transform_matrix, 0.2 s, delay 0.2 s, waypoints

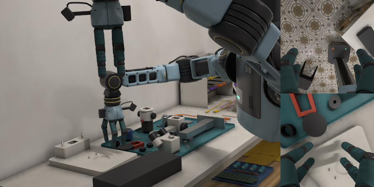R 474 -417 63, 0 -1 -100, -32 95 -1, 55, tips 19 -36 131, 19 36 131, -19 36 131, -19 -36 131. L 495 237 430, 0 0 -100, 0 -100 0, 112, tips 19 66 131, 19 -66 131, -19 -66 131, -19 66 131. Base. Camera 526 1186 567, -9 -97 -20, -99 11 -5
right matrix: -0.946 -0.325 0.001 0.474 -0.325 0.946 -0.006 -0.417 0.001 -0.006 -1.000 0.063; gripper: 0.055; thumb: 0.019 -0.036 0.131; index: 0.019 0.036 0.131; middle: -0.019 0.036 0.131; ring: -0.019 -0.036 0.131
left matrix: 1.000 0.000 -0.003 0.495 0.000 -1.000 0.000 0.237 -0.003 0.000 -1.000 0.430; gripper: 0.112; thumb: 0.019 0.066 0.131; index: 0.019 -0.066 0.131; middle: -0.019 -0.066 0.131; ring: -0.019 0.066 0.131
base: 0.000 0.000 0.000

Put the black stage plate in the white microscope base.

right matrix: -0.688 -0.726 0.000 0.437 -0.726 0.688 0.000 -0.461 -0.001 0.000 -1.000 0.057
left matrix: 1.000 0.000 -0.001 0.494 0.000 -1.000 0.000 0.237 -0.001 0.000 -1.000 0.430
